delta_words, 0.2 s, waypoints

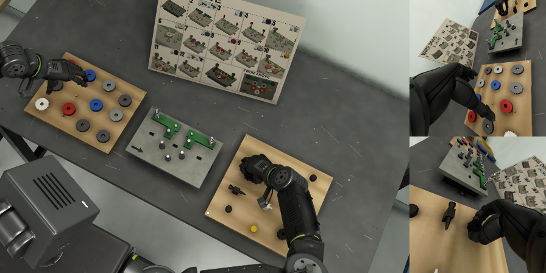R 237 1369 411, -2 100 2, -61 -3 79, 24, tips 13 21 104, 20 58 105, 5 58 105, -8 34 49, -18 34 44. L -282 1252 614, 0 100 0, -95 0 -30, 81, tips 13 10 103, 18 -89 104, 3 -90 105, -11 -90 102, -24 -88 86. Base. Camera 1396, 7 93 36, 100 -8 0

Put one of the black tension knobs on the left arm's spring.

R left 8 up 47 away 4 ccw 3 close 15t500511497i499495499m500494498r500500500l500500500 L right 0t500500500i500500500m500500500l500500500 B500500500
